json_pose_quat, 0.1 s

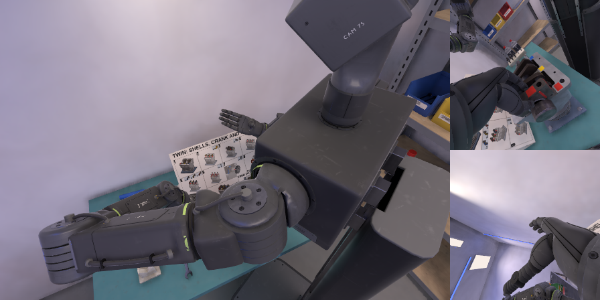R 389 -133 466, 3 74 67, 100 2 -6, 81, tips 12 -25 95, 18 104 95, 4 104 96, -11 104 93, -24 100 76. L 336 117 216, -1 -2 -100, 43 90 -2, 14, tips 13 -26 104, 18 -53 105, 3 -53 105, -10 -53 102, -23 -52 92. Base. Camera -23 361 976, 48 -50 -72, -75 -66 -4
{"right": {"position": [0.389, -0.133, 0.466], "rotation": [0.660, -0.305, -0.270, -0.632], "gripper": 0.081, "thumb": [0.012, -0.025, 0.095], "index": [0.018, 0.104, 0.095], "middle": [0.004, 0.104, 0.096], "ring": [-0.011, 0.104, 0.093], "little": [-0.024, 0.100, 0.076]}, "left": {"position": [0.336, 0.117, 0.216], "rotation": [0.004, -0.223, -0.975, 0.012], "gripper": 0.014, "thumb": [0.013, -0.026, 0.104], "index": [0.018, -0.053, 0.105], "middle": [0.003, -0.053, 0.105], "ring": [-0.010, -0.053, 0.102], "little": [-0.023, -0.052, 0.092]}, "base": [0.000, 0.000, 0.000]}

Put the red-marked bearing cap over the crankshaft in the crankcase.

{"right": {"thumb": [0.012, -0.026, 0.095], "little": [-0.025, 0.101, 0.075]}, "left": {"position": [0.335, 0.117, 0.213], "rotation": [0.006, -0.224, -0.974, 0.013], "gripper": 0.000, "thumb": [0.016, -0.054, 0.091], "index": [0.017, -0.035, 0.098], "middle": [0.004, -0.046, 0.102], "ring": [-0.010, -0.052, 0.102], "little": [-0.023, -0.050, 0.092]}}
